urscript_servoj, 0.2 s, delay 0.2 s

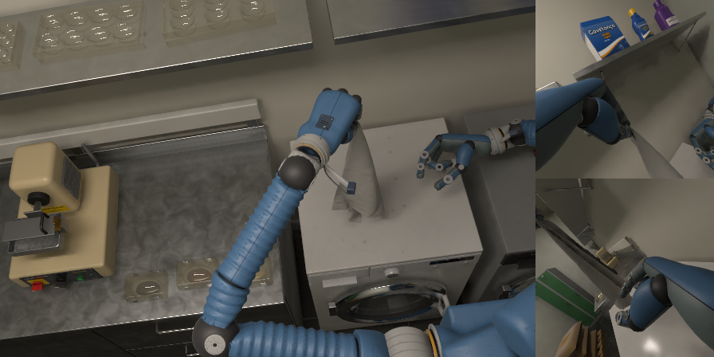R joints 99 19 41 74 40 -56 -50, 629 72 201, -68 68 -26, 71 71 0, 19, tips 26 43 198, 39 108 200, 2 69 118, -19 65 107. L joints 153 76 63 117 -81 -43 19, 625 320 611, 50 -29 -82, -71 41 -57, 0, tips 26 -60 199, 31 -84 201, 11 -72 101, -18 -69 90. Torso joints 321. Camera -227 442 1847, 50 8 -86, -9 -99 -14
servoj([1.7293, 0.3384, 0.7164, 1.2912, 0.6904, -0.9831, -0.8736]) # right
rq_move(223) # right
set_thumb([0.026, 0.043, 0.198]) # right
set_index([0.039, 0.108, 0.200]) # right
set_middle([0.002, 0.069, 0.118]) # right
set_ring([-0.019, 0.065, 0.107]) # right
servoj([2.6636, 1.3182, 1.0969, 2.0449, -1.4058, -0.7536, 0.3278]) # left
rq_move(255) # left
set_thumb([0.026, -0.060, 0.199]) # left
set_index([0.031, -0.084, 0.201]) # left
set_middle([0.011, -0.072, 0.101]) # left
set_ring([-0.018, -0.069, 0.090]) # left
set_torso([0.321])

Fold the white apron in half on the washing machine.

rq_move(224) # right
set_thumb([0.027, 0.043, 0.198]) # right
set_index([0.039, 0.107, 0.200]) # right
set_middle([0.001, 0.070, 0.119]) # right
set_ring([-0.019, 0.065, 0.106]) # right
set_thumb([0.027, -0.070, 0.196]) # left
set_index([0.032, -0.075, 0.198]) # left
set_middle([0.011, -0.071, 0.102]) # left
